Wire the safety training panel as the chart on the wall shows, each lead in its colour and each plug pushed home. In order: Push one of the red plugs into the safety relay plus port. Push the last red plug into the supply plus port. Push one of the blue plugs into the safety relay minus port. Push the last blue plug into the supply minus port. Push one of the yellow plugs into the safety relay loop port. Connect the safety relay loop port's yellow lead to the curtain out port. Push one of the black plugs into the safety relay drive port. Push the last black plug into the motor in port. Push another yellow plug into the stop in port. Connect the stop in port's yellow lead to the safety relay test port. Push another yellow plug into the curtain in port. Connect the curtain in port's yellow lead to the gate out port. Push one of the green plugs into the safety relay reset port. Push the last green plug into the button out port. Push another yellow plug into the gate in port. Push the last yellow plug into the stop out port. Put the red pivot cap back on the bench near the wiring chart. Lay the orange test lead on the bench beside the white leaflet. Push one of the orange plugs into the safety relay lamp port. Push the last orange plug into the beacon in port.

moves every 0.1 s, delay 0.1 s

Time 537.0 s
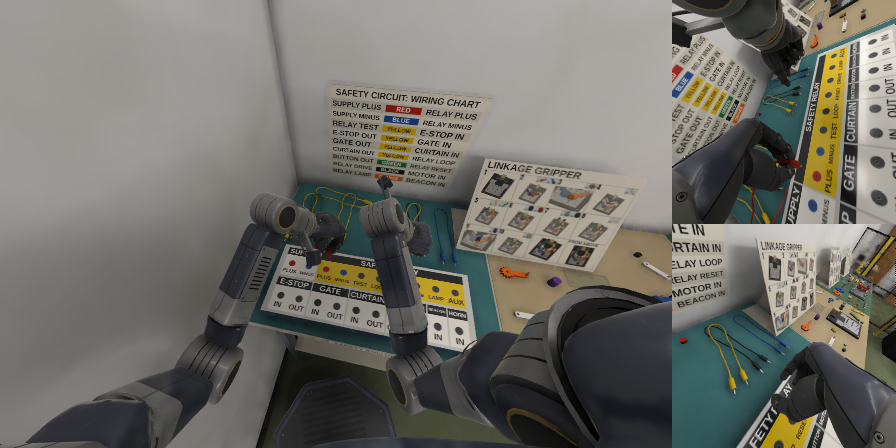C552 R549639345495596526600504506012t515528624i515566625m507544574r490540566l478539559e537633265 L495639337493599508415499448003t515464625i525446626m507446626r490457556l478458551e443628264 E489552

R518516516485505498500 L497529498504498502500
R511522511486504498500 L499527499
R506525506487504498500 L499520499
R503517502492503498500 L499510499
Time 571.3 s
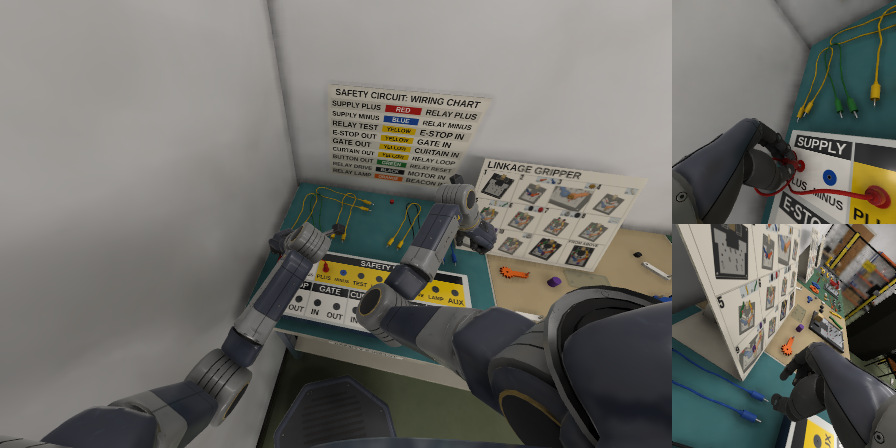C552 R597652350502600508599500484012t515528624i515566625m506544574r490540566l478539560e524621288 L466658343485599493555503417003t515463624i524445626m506445625r490458556l478458551e447630260 E489552

R499499499
hold
hold
R499512499 L499503498
R499525499 L499505498t502484495i498509497m500507497r500499500
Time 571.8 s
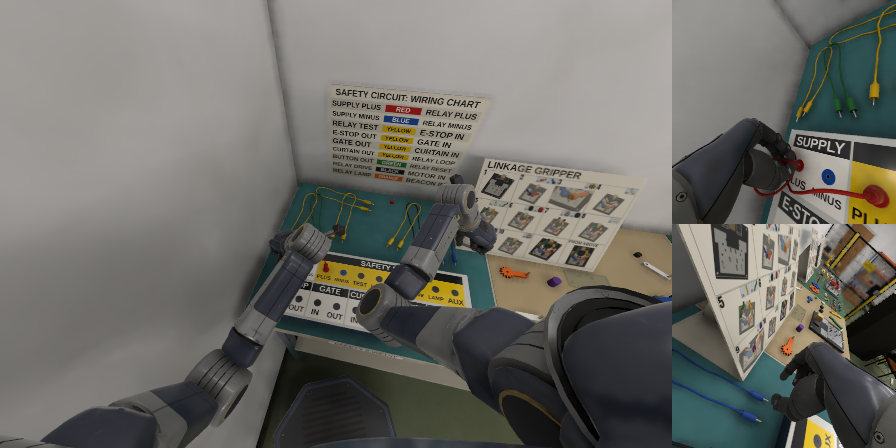C552 R597652350502600509599500484012t515528624i515566625m506544574r490540566l478539560e525622287 L467658343485599493555503417003t515463624i524445626m506445625r490458556l478458551e448630259 E489552

R500530499 L499507498
R500530499 L499508498t502485495i498508497
R499525499 L499506498
R499518499
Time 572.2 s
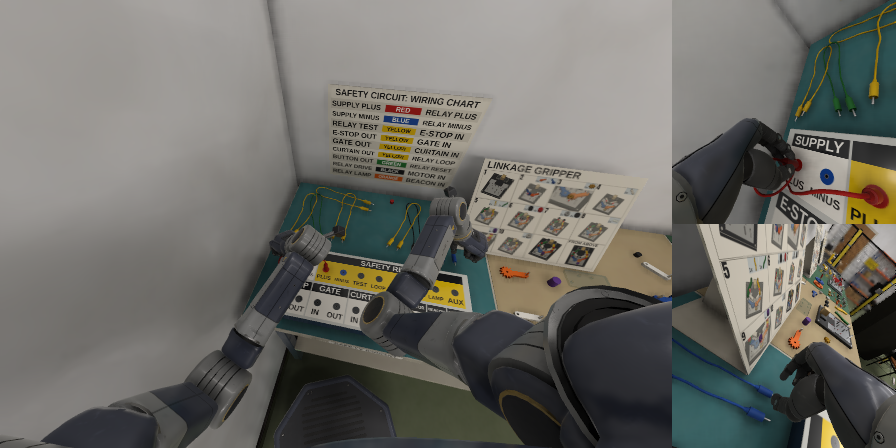C552 R597666350502600508599500484012t515528624i515566625m506544574r490540566l478539560e527624284 L466660343485599494555503417003t515463624i524445626m506445625r490457556l478458550e447630259 E489552

R499509499500500500500 L499502498t501490497i499505498m500504498r500501502l501501502
L499499499t500498499i499498499m500498499r500501504l501501503
L499494499t500504500i500494500m500494500r500503507l501503506
L499490498t500505500i500494500r500502508l501502507
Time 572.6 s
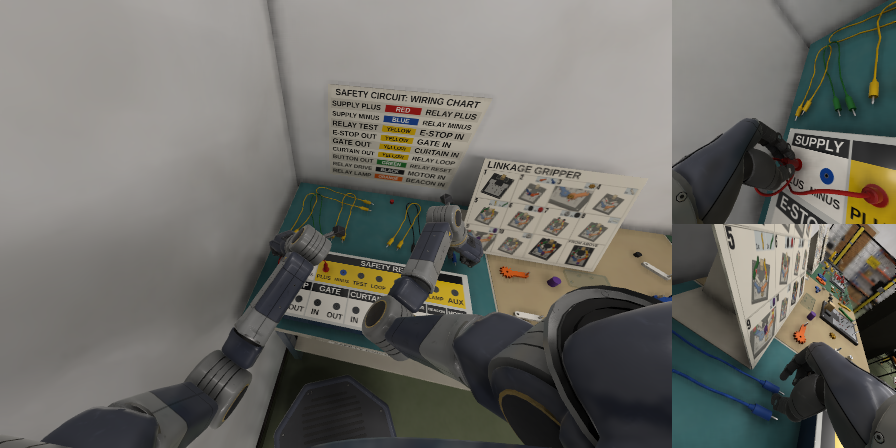C552 R597670350502600508599500484012t515528624i515566625m506544574r490540566l478539560e527625283 L466659343485599493555502417004t515463624i524444626m506444625r490458558l478459552e447630259 E489552

L499492498t500505500i499496500m500496500r500501506
Lr500500502l500500503
Lt500501500m500499500r500500501
Lt500494500i500506500m500505500
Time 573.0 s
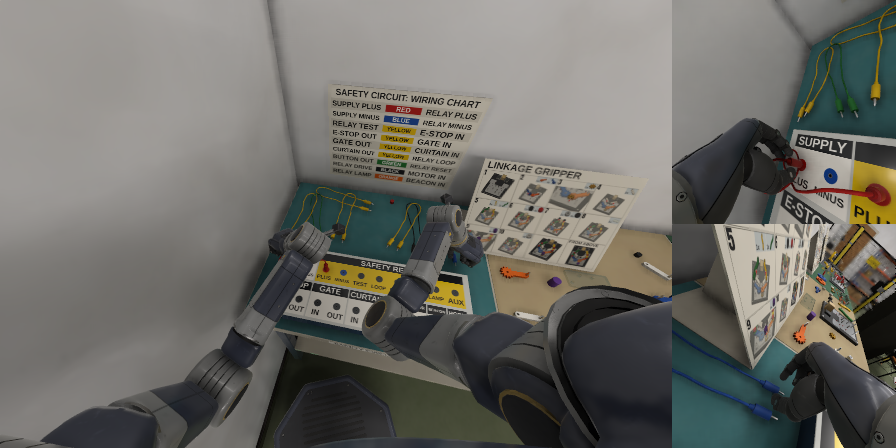C552 R597669350502600508599500484012t515528624i515566625m506544574r490540566l478539560e527625283 L466657342485599493555502417016t515468624i523438626m506438625r490460566l479461559e448630260 E489552

L500499499t500495500m500505500
Lt500495500i500506500m500505500
Lt500495500i500507500m500505500
Li500501499m500505500
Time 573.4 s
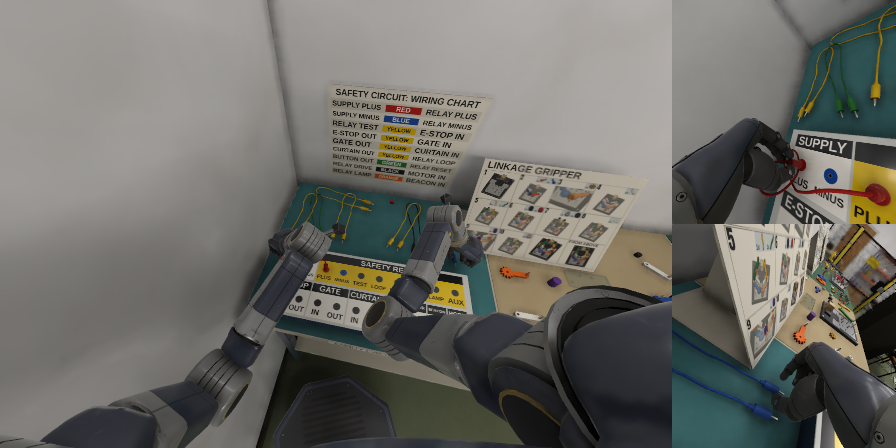C552 R597669350502600508599500484012t515528624i515566625m506544574r490540566l478539560e527625283 L466657342485599493555502417006t515464624i524443626m506443625r490460566l479461559e448630260 E489552

Lt500501500m500505500
R500499499 Lt501496498i499506498m500501499
Lt501492497i499509498m500502498r500499498l500500498
L499501499t501491497m500501498r500500497
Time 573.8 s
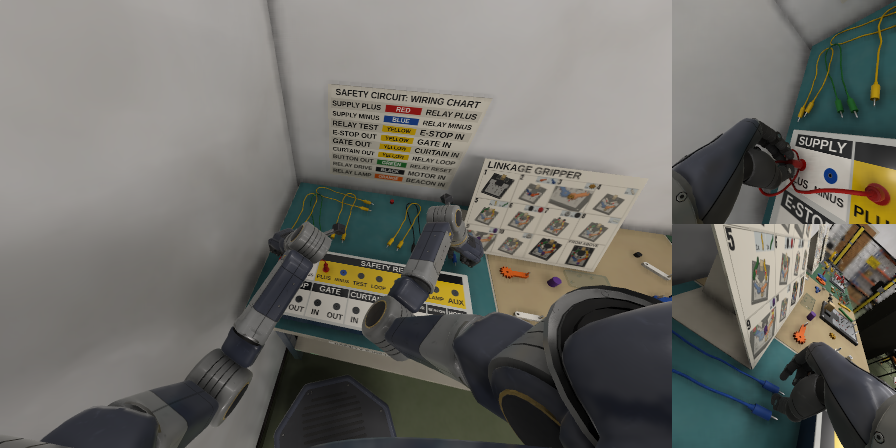C552 R597669350502600508599500484012t515528624i515566625m506544574r490540566l478539560e527625283 L466657342485599493555502417002t515463625i524444626m506447626r490460566l479461559e448630260 E489552

L499502498r500500497l501500497
L499505498t501491497m500502499r500500497
L499508497t501490497i498507498r500500497l501499498
L498511496t502489497m500503499r500500497l500500498
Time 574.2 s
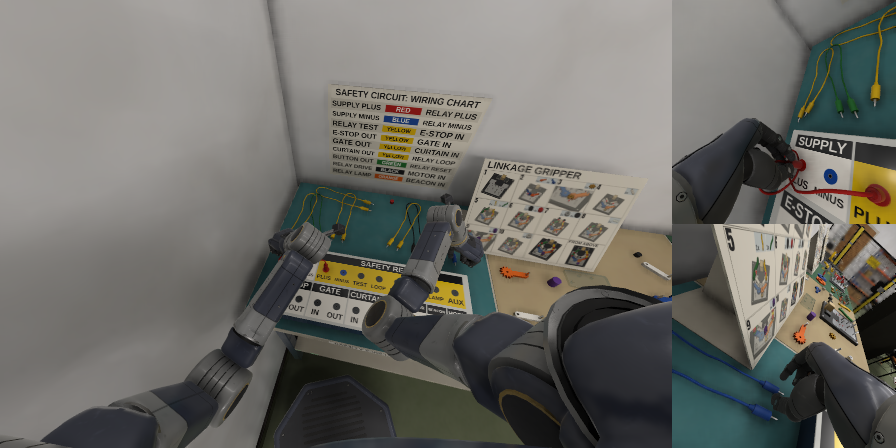C552 R597669350502600508599500484012t515528624i515566625m506544574r490540566l478539560e527625283 L466657343485599494555503417000t514461624i525447626m506447624r490460562l479461556e447630259 E489552

L498514496t502493498i498505498m500502499l500500498
L498516496r500499498l500499498
L498516496l500499499
L497516495
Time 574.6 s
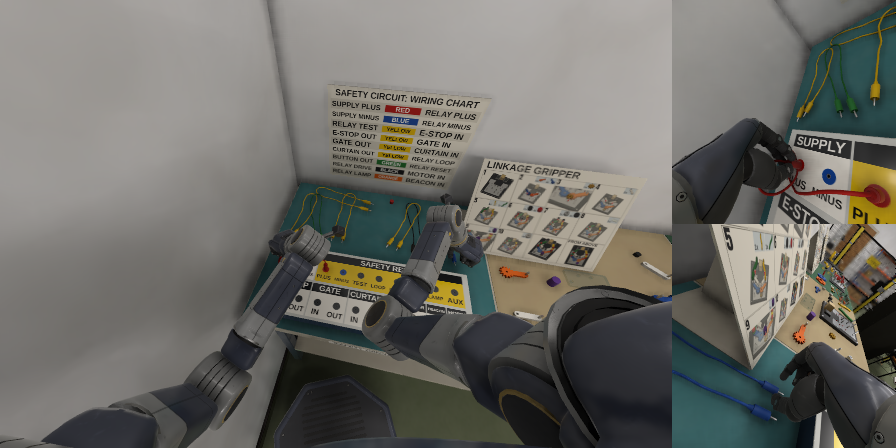C552 R597670350501600508599500484012t515528624i515566625m506544574r490540566l478539560e527625284 L466659343485599495555504417000t514461624i525447626m506447624r490460560l479460554e447630259 E489552

hold
L496515495
hold
L497514495
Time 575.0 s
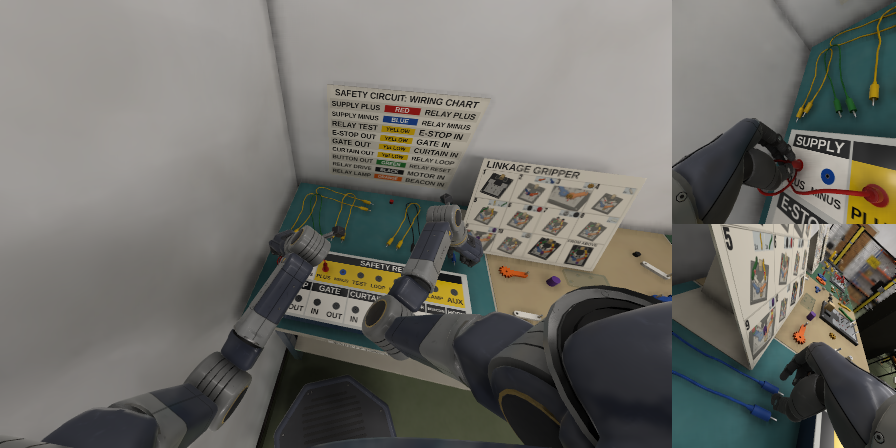C552 R597670351501600508599500484012t515528624i515566625m506544574r490540566l478539560e527625284 L466659343485599495555504416000t513461624i525447626m506447624r490459559l479460554e447630259 E489552

hold
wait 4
R498499501
hold
R499499500
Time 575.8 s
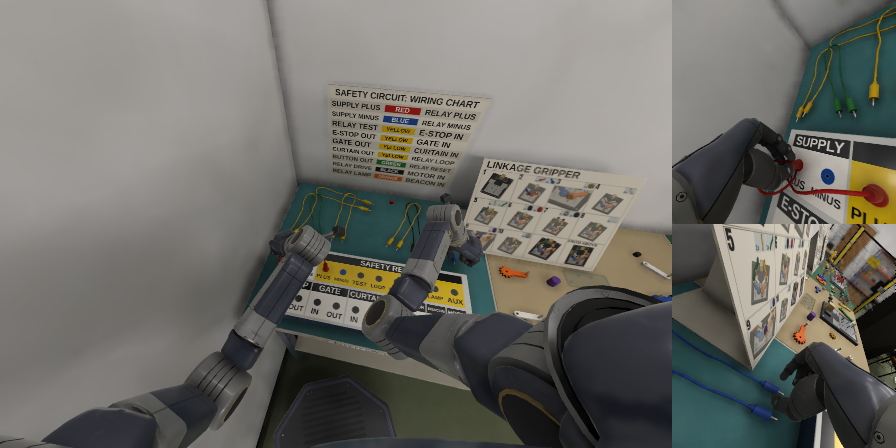C552 R597669351501600508599500484012t515528624i515566625m506544574r490540566l478539560e527625284 L466659343485599495555504416000t514461624i525447626m506447624r490459559l479460554e447630259 E489552

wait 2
R500506499500497500500 L497507497t502495499i498504499m500501500r500500501l500500501
R500513498500494500500 L498501498t502501500i500497500m500495501r500500502l500500502
R500513498 L498500499t501509501i500490500m500489501
R499508498t500504500i500497500 L498500498t501504501i499495500m500495501r500501505l501502504
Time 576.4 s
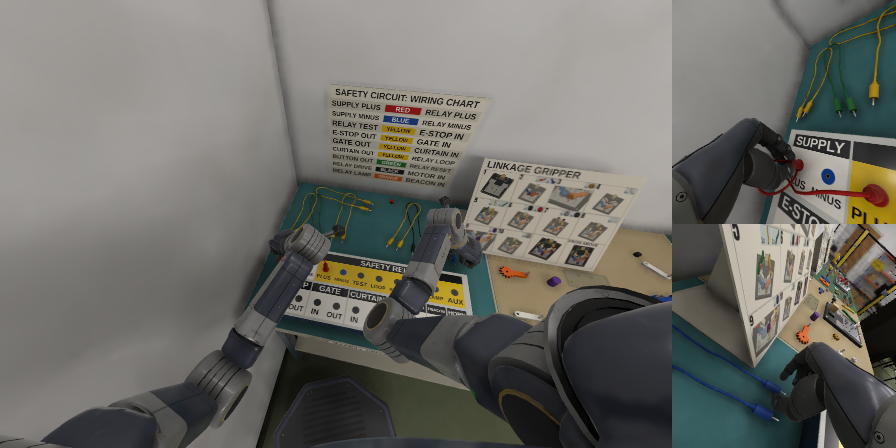C552 R597672350501600508599500488012t515528624i515566625m506544574r490540566l478539560e528626282 L466658343485599494555503417000t514461624i524446626m506446625r490459560l478460554e447630260 E489552

R499504498t500505500i500496500 L498497497t501512501i500487500m500491501
R499503498i500496500 L499492498t501504500i499496499m500498500r500500504
Rt500505500i500495500 L500488500t500511500i500490500m500490500l500500502
Rt500505500i501495500 L501484500t500501500i500499500m500498500
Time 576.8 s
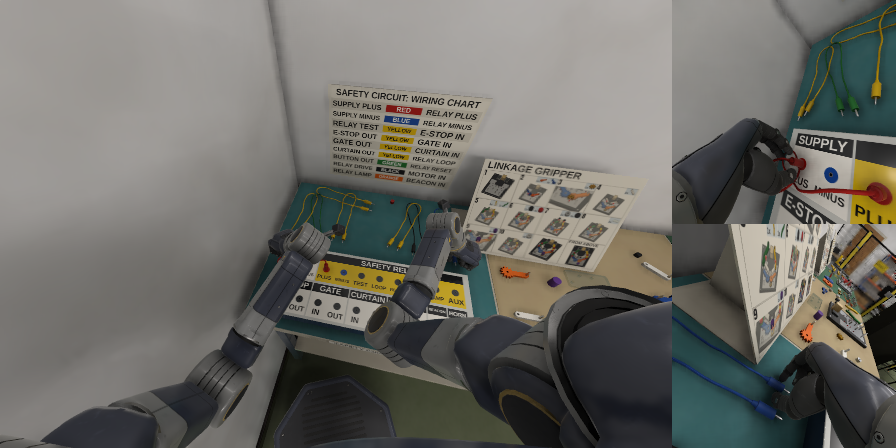C552 R598674350501600509599500489007t515531625i515563625m506544574r490540566l478539560e529626281 L466656342485599493555502417021t515471625i524435625m506436626r490460565l479462558e448630260 E489552

Rt500506500i501495500 L501480499t500508500i500492500m500491500
Rt500507499i501495500 L501476500t500508500i500492500m500492500
Rt500508499i500495500 L501472500i500493500
Rt500505498i500498499 L501470499
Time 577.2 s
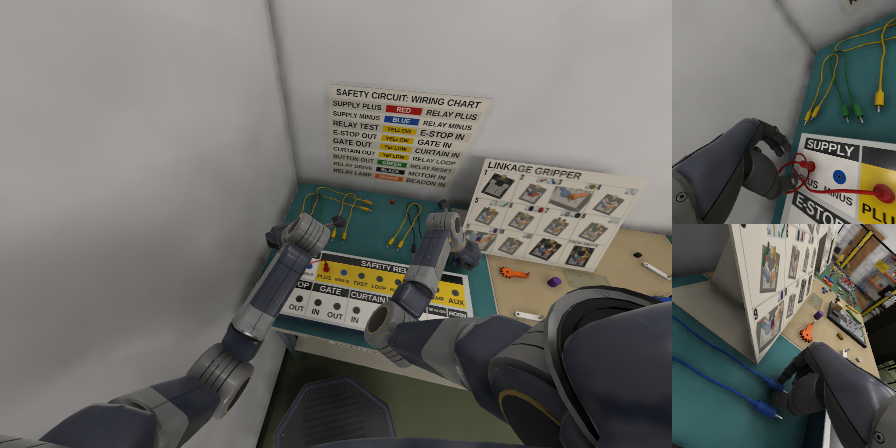C552 R598674350501600509599500489003t515533625i516558626m506544574r490540566l478539560e529626281 L466647343486599493555503417040t515480625i524425626m506425626r490460566l479461560e449628264 E489552

Rt501509497i501494497m500500499r500500499l501500499 L501469499
Rt501512496i502492496m500500497r500500497l501500497 L501471499500501500500t500492500i500505500m500505500
Ri501492497 L501482499499507497500t500493500i500506500m500506500
R501502498m500500497r500500497l501500497 L502494499497514495500t500493500i500506500m500506500e492501500
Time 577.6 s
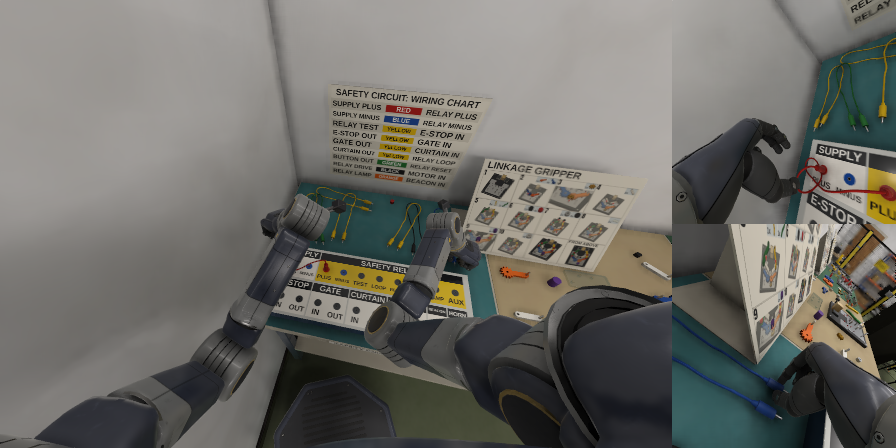C552 R598674350501600509599500489002t515534625i516557625m506544573r490540565l479539559e529626281 L466635342486599494555503416041t515481625i524425626m506425626r490460566l479461560e450625269 E489552

R499494498501499500500t501511497m500500497r500500497l501500497 L503499499497517494500t500496500i500506500m500506500e491502498
R497485497503499500500m500500497 L506499499497517494500t500496499i500503499m500502499
R491475495508497500500m500500497r500500497l500500498e495504482 L509497498498517493500t501491498i499505499m500504499r500500497l500499498
R484470492514495501500m500500497r500501497l500500498e497509467 L511497498498516493500t500499500i500501500m500501500r499500500l500499500
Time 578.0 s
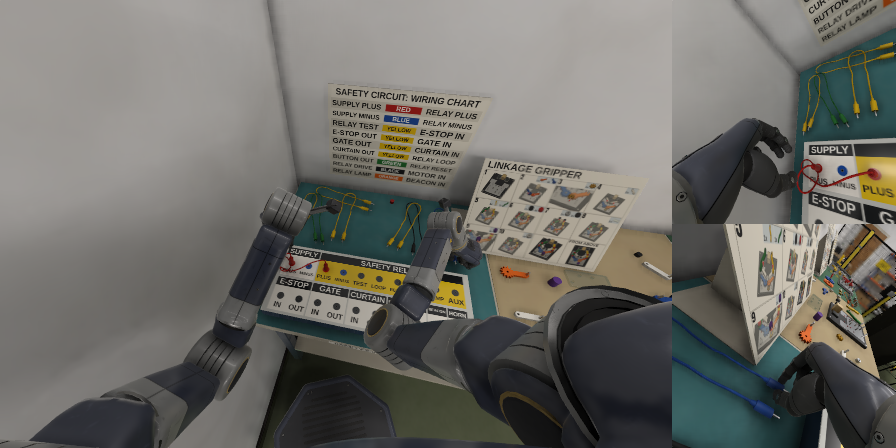C552 R596670349500599512600501491001t515535624i516558625m506544569r490540561l479539555e527627276 L469633342493599491530494405025t515473624i524433625m506432625r490460566l479461560e446626267 E489552

R475470490516494501500 L514496497497516493500r500500501
R469472489516494501500t501509498m500500497r500501498l500501498 L516496497497517494500l500500501
R466476489515494501500 L517496498498516494500
R465480490514495501500 L519496498498514494500
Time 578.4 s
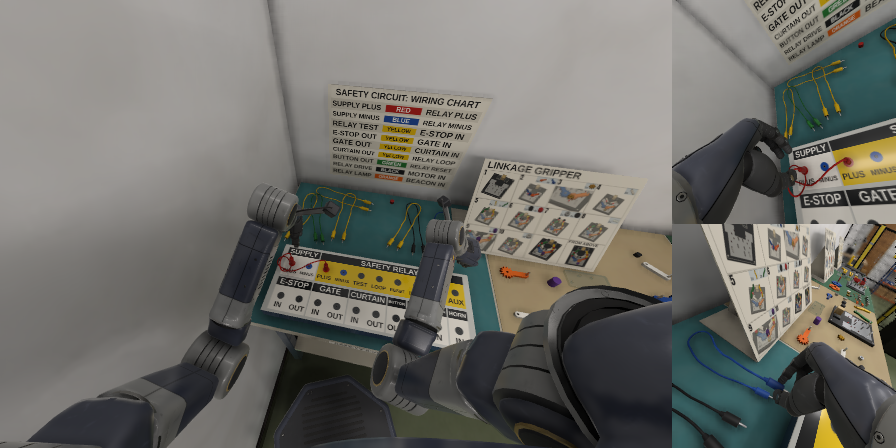C552 R587658347498594533600503499001t515535625i516558625m506544566r490540558l479540553e532633260 L475632342500599488507489401023t515472625i524434625m506433625r490460566l478460560e446626268 E489552

R462481490514495502500t501510497i501491497m500501498r500501499l500501499e580501462 L521495498498514494500
R457483488515494502500e574492475 L524495498497516494500
R454488485514495502500e554488485 L526494498497517494500
R451490485513495502500m500500499r499501499l500501499e536490494 L527494497498517493500
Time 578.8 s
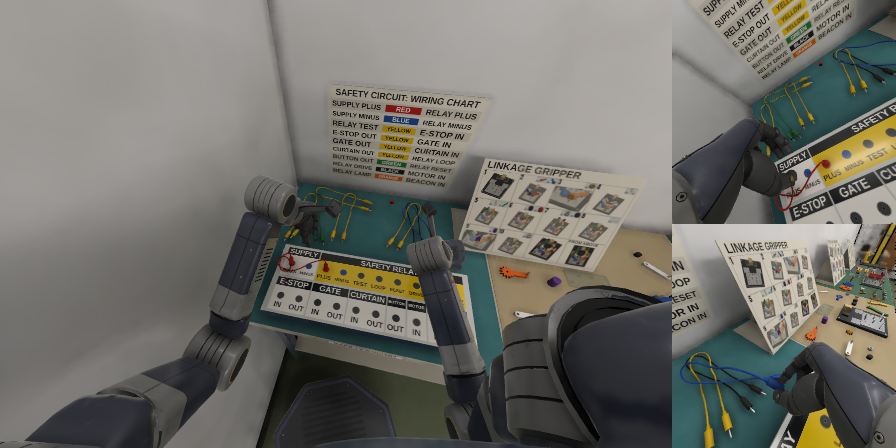C552 R569649344493584553600503509002t515535625i516558625m506545564r490541557l478541552e563633243 L484630341505599484482485403024t515472625i524434625m506433625r490460566l478461560e446624272 E489552

R450491486513495502500e523493501 L527494497497517493500
R451492486513495502500e513496506 L527494497497517493500
R452493486512495501500e505499509 L527494497498516493500
R454495487512496501500e498502511 L526495497498516493500
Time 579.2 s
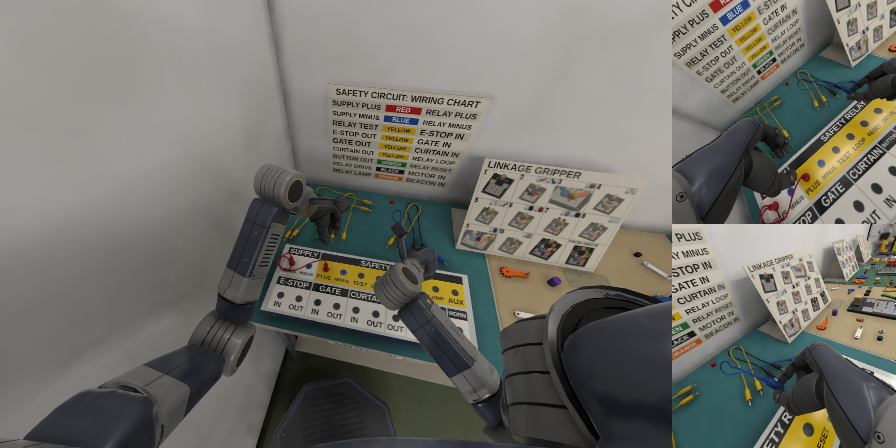C552 R545643338486570570598502518001t515535625i516558625m506545563r490542556l478542551e576630243 L499627340510597477453484413024t515472625i524434625m506433625r490460566l478461560e450620277 E489552

R459496489511496501500e493503510 L525495497497517493500
R465498491509497501500e492504508 L523495497497517493500
R477499494506498501500 L521495498498516493500
R490499497 L520496498498516494500
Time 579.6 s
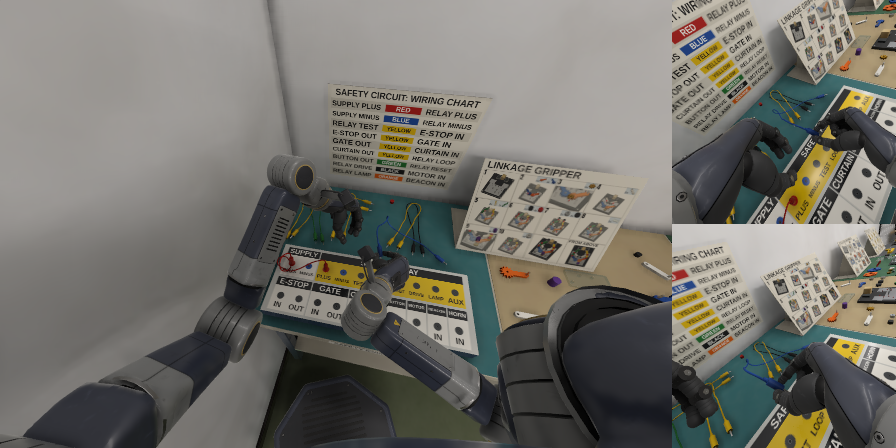C552 R527642334481558579597501523001t515535625i516558625m506545563r490542556l478542551e573631247 L510625339513594469430487429024t515472625i524434625m506433625r490460566l478461560e453615282 E489552

R498499498500499500500 L517497498497517494500
L514498498497517493500
L511499499497516493500
L508499499497516493500
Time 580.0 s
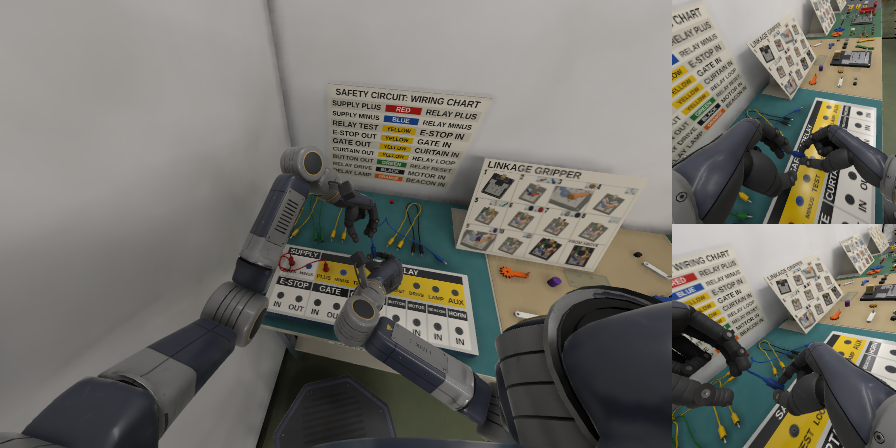C552 R526642333481558579597500523001t515535625i516558625m506545563r490542556l478542551e573631247 L518624338513591462413492451024t515472625i524434625m506433625r490460566l478461560e456610287 E489552

L506499499498517493500
L503500499498517494500
L501501499498512495500
L500500499
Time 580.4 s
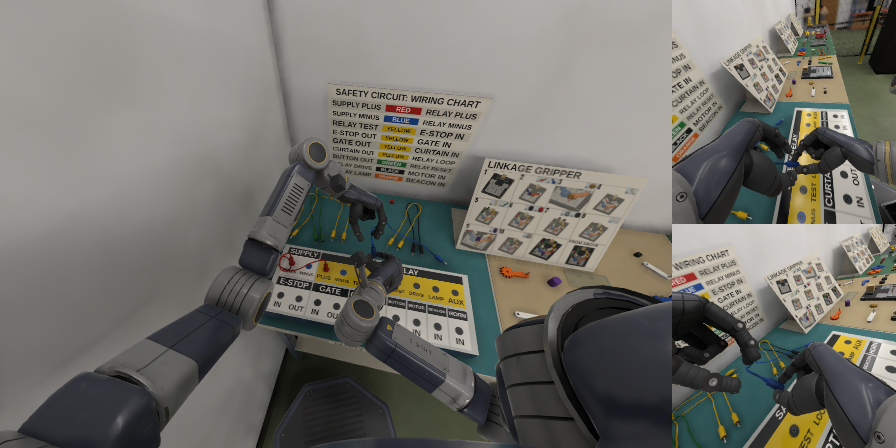C552 R526642334481558579597500523001t515535625i516558625m506545563r490542556l478542551e573631247 L520624338511589455404498472024t515472625i524434625m506433625r490460566l478461560e458605291 E489552

hold
L499499498
hold
hold
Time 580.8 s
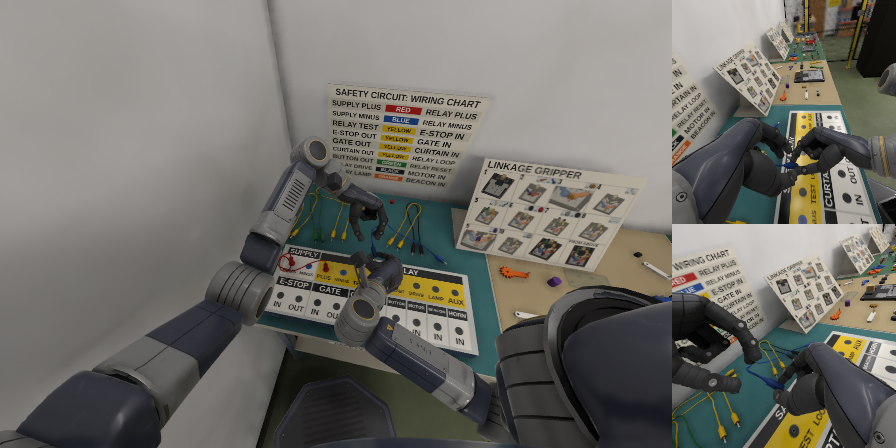C552 R526642333481558579597500523001t515535625i516558625m506545563r490542556l478542551e573631247 L520624338511588454403500476024t515472625i524434625m506433625r490460566l478461560e459604292 E489552

hold
R500501499
hold
hold
hold
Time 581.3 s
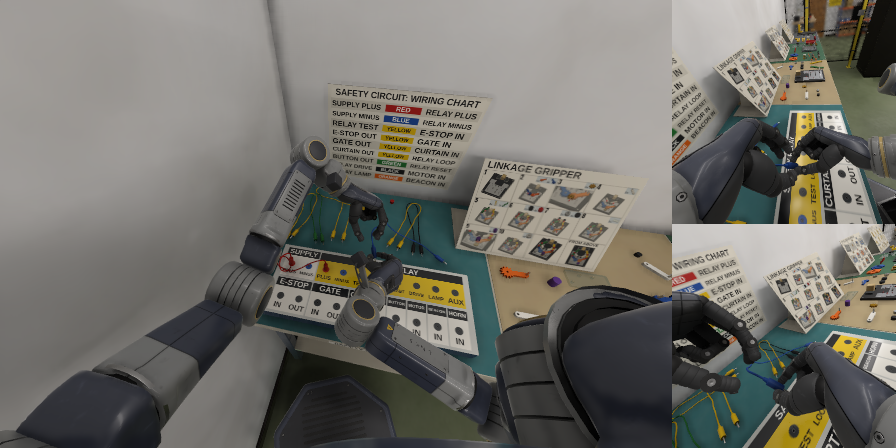C552 R527642334481558579597500523001t515535625i516558625m506545563r490542556l478542551e573631247 L520624338511588454403500476024t515472625i524434625m506433625r490460566l478461560e459604292 E489552

L505505502499501500500
L511512505498501500500
L510515505498501499500
L506517502498501499500
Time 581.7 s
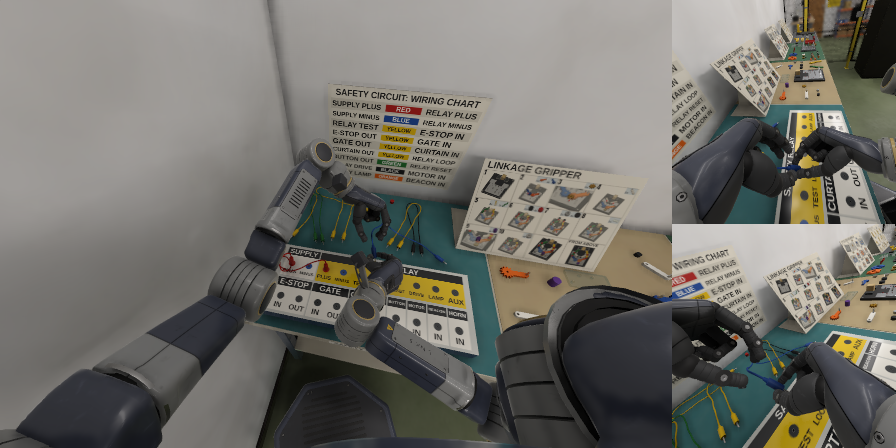C552 R527642334481558579597500523001t515535625i516558625m506545563r490542556l478542551e573631247 L524628340511587452403500477024t515472625i524434625m506433625r490460566l478461560e461601293 E489552

L503518500
R499499498 L501519498
L499517495
L499513495t500495500i500505500m500505500
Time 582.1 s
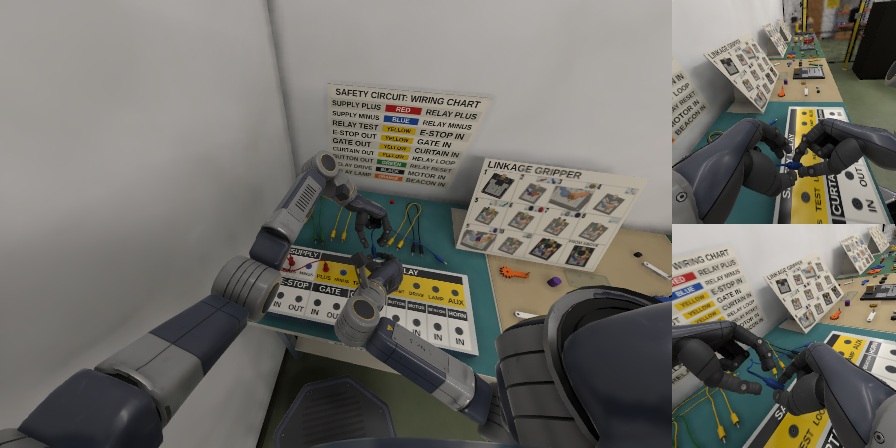C552 R527642333481558579597500523001t515535625i516558625m506545563r490542556l478542551e573631247 L525636340511586451403500478024t515472625i524434625m506433625r490460566l478461560e462601293 E489552

L500507496t500494500
L500504497t500494500i500506500m500505500
L500501498t500495500i500506500m500506500
Lt500495500i500506500m500505500
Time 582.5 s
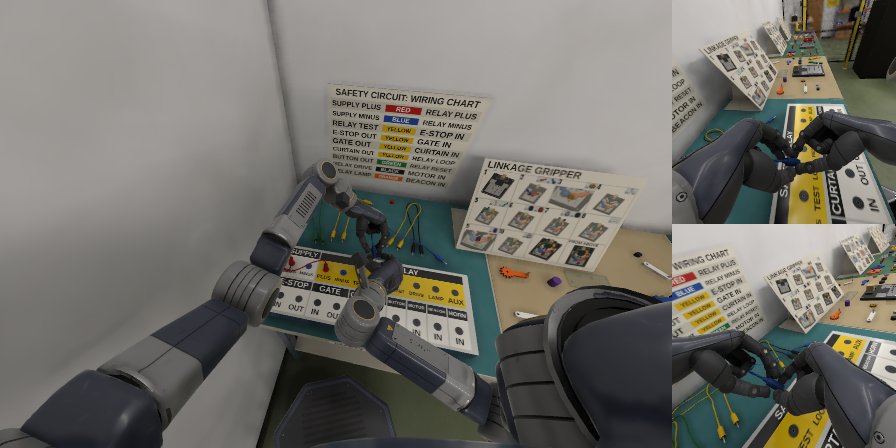C552 R527642333481558579597500523001t515535625i516558625m506545563r490542556l478542551e573631247 L525639339511586451403500478013t515466625i524440626m506438626r490460566l478461560e462603291 E489552

Lt500495500i500506500m500506500
Lt500500499i499501499m500506499
Lt500500499i499501499m500506500
Lm500503500
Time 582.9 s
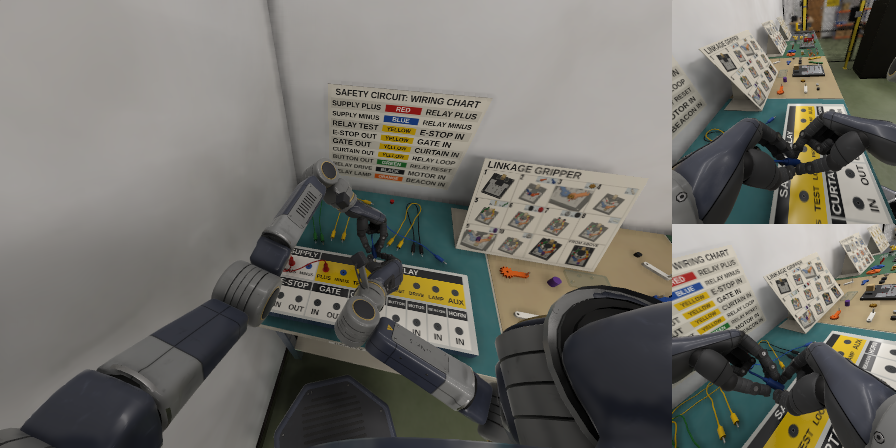C552 R527642333481558579597500524002t515535625i516558625m506545563r490542556l478542551e573631247 L525639339511586451403500478007t515466625i524442626m506446626r490460566l478461560e462603291 E489552

Lt501490498i499506499m500502499r500500499
Lt501485496i499509498m500504497r500500497l501500497
Lt501484496
Li498509497r500500497
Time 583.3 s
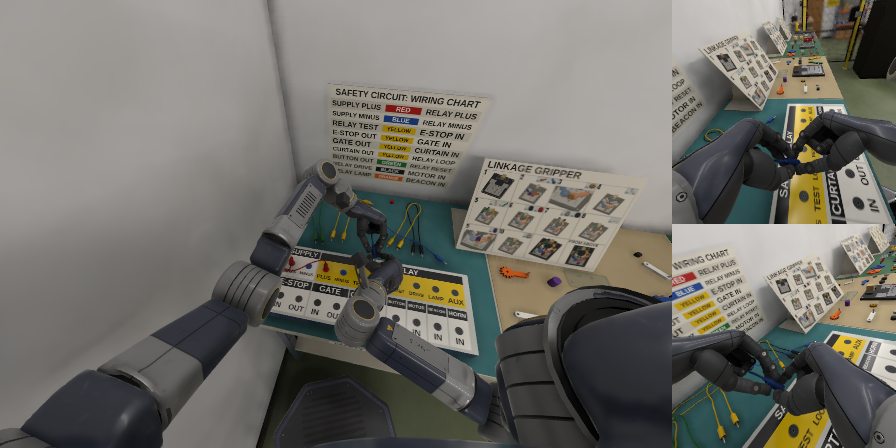C552 R527642333481558579597500523002t515535625i516558625m506545563r490542556l478542551e573631247 L525639339511586451403500478004t515464625i524443626m506447625r490460564l479461558e462603291 E489552

Rt501507498i501493498r500501500 Lr500500497l501500498
Rt500503499i500497499 Lm499505497r500500497l500500498
Rt500499500i500501500r500499500 Lt502486495r500500497l500500498
Rt500498500i500502500r500499500 Lr500500497l500500498
